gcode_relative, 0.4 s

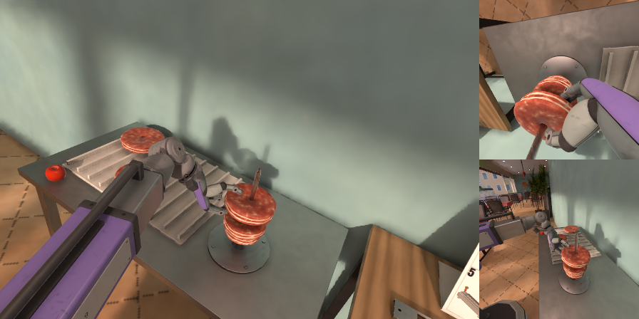R 671 229 206, 87 -47 -15, -13 7 -99, 51, tips 15 18 122, 24 83 123, 6 85 123, -8 31 75, -17 31 65. Base. Camera 229 -139 725, 63 54 -56, 73 -66 17

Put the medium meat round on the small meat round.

G91 G1 X0.1 Y0.0 Z-14.2 A0.2 B0.2 C0.0 S45.7
M100 (index) -0.6 -1.7 -0.5
M100 (middle) 0.0 -5.1 -0.4
M100 (ring) 0.0 0.0 1.3
M100 (little) -0.3 1.7 5.0
